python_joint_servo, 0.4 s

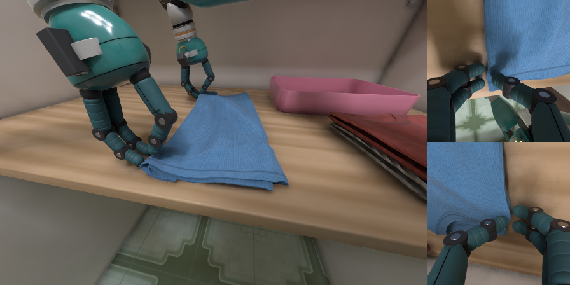R joints 104 42 -72 62 71 -96 -14, 649 -208 833, 6 -30 -95, 57 79 -21, 6, tips 0 3 139, 12 26 147, -12 26 147. L joints 101 42 -72 114 -88 77 -33, 365 -29 830, -16 -23 -96, -56 -78 28, 9, tips 0 0 140, 12 -26 146, -12 -26 147. Torso joints 396. Base. Head -24 32. Camera 179 -36 944, 78 -34 -53, -41 -91 0
right.servo_j([1.809, 0.733, -1.249, 1.083, 1.245, -1.681, -0.239])
right.gripper.move(0.006)
right.move_thumb(0.000, 0.003, 0.139)
right.move_index(0.012, 0.026, 0.147)
right.move_middle(-0.012, 0.026, 0.147)
left.servo_j([1.755, 0.737, -1.254, 1.996, -1.544, 1.340, -0.583])
left.gripper.move(0.009)
left.move_thumb(0.000, 0.000, 0.140)
left.move_index(0.012, -0.026, 0.146)
left.move_middle(-0.012, -0.026, 0.147)
torso.move(0.396)
base.move(0.000, 0.000, 0.000)
head.move(-0.418, 0.557)

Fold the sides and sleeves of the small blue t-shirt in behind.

right.servo_j([1.803, 0.819, -1.223, 1.204, 1.284, -1.633, -0.189])
right.move_thumb(0.000, 0.003, 0.140)
right.move_index(0.012, 0.026, 0.146)
left.servo_j([1.840, 0.708, -1.260, 2.000, -1.531, 1.423, -0.517])
left.gripper.move(0.008)
left.move_thumb(0.000, -0.001, 0.140)
left.move_index(0.012, -0.025, 0.146)
torso.move(0.397)
head.move(-0.415, 0.557)
